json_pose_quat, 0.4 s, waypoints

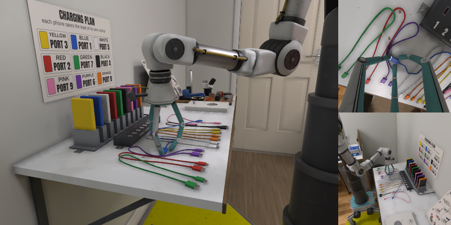R 421 -21 15, 0 -6 -100, -2 -100 6, 27, tips 0 -19 200, 17 10 199, -17 10 200. Base. Camera 214 562 286, 30 -92 -25, -95 -30 -2
{"arm": {"position": [0.421, -0.021, 0.015], "rotation": [0.032, 0.999, -0.008, 0.000], "gripper": 0.027, "thumb": [0.000, -0.019, 0.200], "index": [0.017, 0.010, 0.199], "middle": [-0.017, 0.010, 0.200]}, "base": [0.000, 0.000, 0.000]}

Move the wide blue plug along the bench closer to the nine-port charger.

{"arm": {"position": [0.420, -0.022, 0.014], "rotation": [0.033, 0.999, -0.008, 0.000], "gripper": 0.020, "thumb": [0.000, -0.021, 0.200], "index": [0.012, 0.006, 0.199], "middle": [-0.012, 0.006, 0.200]}}
